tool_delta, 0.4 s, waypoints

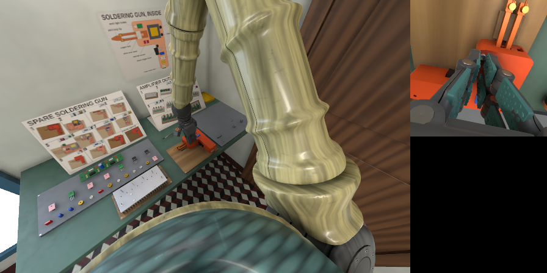R -78 582 520, 11 99 8, -58 0 81, 8. Base. Head -27 47. Camera 1454, 0 73 68, 100 0 0

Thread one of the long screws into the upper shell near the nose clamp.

R506487502514499592492 E501500
